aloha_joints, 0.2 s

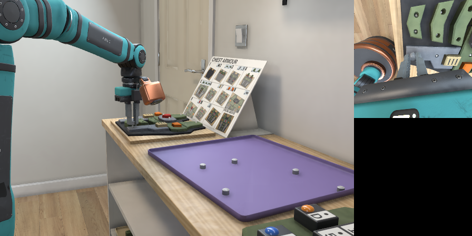R joints -58 3 102 0 74 120, 395 526 59, 0 0 -100, 89 46 0, 15. Base. Camera 372 -739 333, 14 97 -21, 99 -14 0
[-1.006, 0.061, 1.787, -0.001, 1.296, 2.099, 0.14, 0.000, 0.000, 0.000]

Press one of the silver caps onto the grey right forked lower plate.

[-1.006, 0.063, 1.797, -0.002, 1.283, 2.100, 0.06, 0.000, 0.000, 0.000]
